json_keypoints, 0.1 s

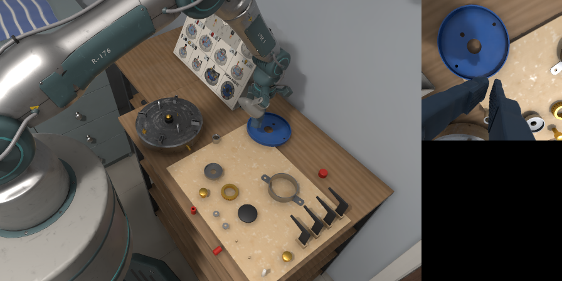R 657 -49 96, -5 3 -100, -81 -59 3, 7. Camera 70 -460 893, 43 45 -78, 72 -69 -1
{"arm": {"points": [663.7, -52.2, 215.8, 668.1, -41.1, 95.6, 646.2, -57.1, 96.4]}}

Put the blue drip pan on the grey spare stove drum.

{"arm": {"points": [678.4, -73.0, 209.7, 680.5, -60.2, 89.5, 660.2, -80.3, 90.4]}}
